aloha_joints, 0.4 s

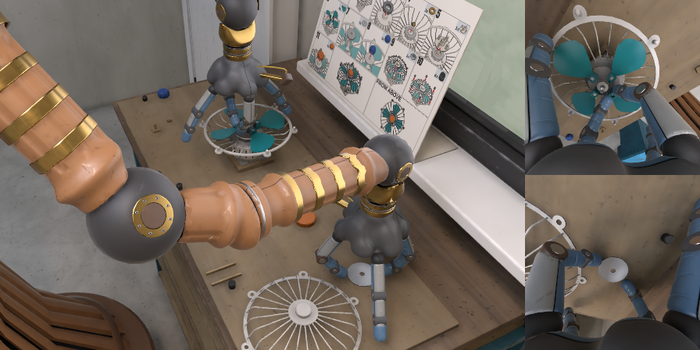R joints 54 37 -75 68 36 -81 33, 678 -391 20, -1 0 -100, 92 -38 -1, 57, tips 0 -38 169, 146 0 157, 0 39 169, -144 0 159. L joints 19 80 -126 91 -103 56 -10, 606 37 118, -1 2 -100, 1 -100 -2, 8, tips 0 15 179, 127 0 171, 0 -13 179, -127 0 171. Torso joints 573. Base. Camera 230 -881 819, 33 68 -65, 90 -43 0
[0.327, 1.398, -2.205, 1.587, -1.794, 0.973, -0.168, 0.04, 0.000, 0.015, 0.179, 0.127, 0.000, 0.171, 0.000, -0.013, 0.179, -0.127, 0.000, 0.171, 0.948, 0.648, -1.310, 1.191, 0.634, -1.421, 0.580, 0.29, 0.000, -0.038, 0.169, 0.146, 0.000, 0.157, 0.000, 0.039, 0.169, -0.144, 0.000, 0.159, 0.573, 0.000, 0.000, 0.000]

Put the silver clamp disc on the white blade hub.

[0.330, 1.402, -2.226, 1.622, -1.885, 0.950, -0.091, 0.00, 0.000, 0.010, 0.177, 0.128, 0.000, 0.171, 0.000, -0.006, 0.175, -0.128, 0.000, 0.171, 0.947, 0.647, -1.310, 1.187, 0.632, -1.414, 0.579, 0.30, 0.000, -0.039, 0.170, 0.146, 0.000, 0.158, 0.000, 0.039, 0.170, -0.146, 0.000, 0.157, 0.573, 0.000, 0.000, 0.000]
